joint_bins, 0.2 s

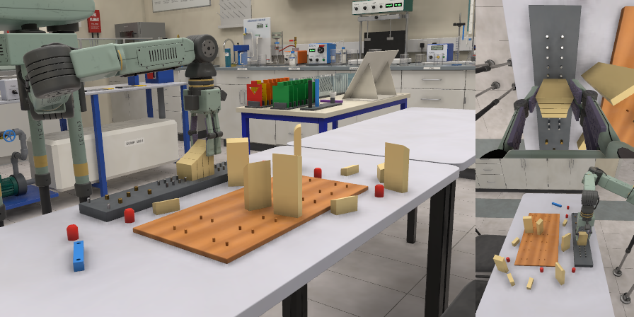R joints 34 102 -79 115 -74 95 -7, 616 182 842, 0 -1 -100, 100 -1 0, 53. Torso joints 550. Base. Camera 1468 -701 1081, -63 75 -22, 77 64 -4

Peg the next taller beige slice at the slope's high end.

128 128 128 128 128 128 128 143 128 128 128 128
